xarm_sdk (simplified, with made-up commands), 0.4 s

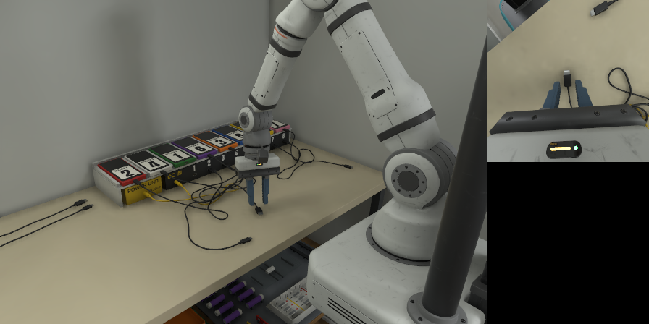R 453 58 35, -15 8 -98, 45 89 0, 28. Base. Camera -250 708 600, 69 -58 -43, -65 -76 0
arm.set_servo_cartesian([453.1, 58.5, 34.6, 180.0, -10.0, 153.4])
arm.set_gripper_position(216)
base.move(0.0, 0.0, 0.0)

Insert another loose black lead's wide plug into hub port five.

arm.set_servo_cartesian([452.5, 59.2, 31.5, 180.0, -9.9, 153.3])
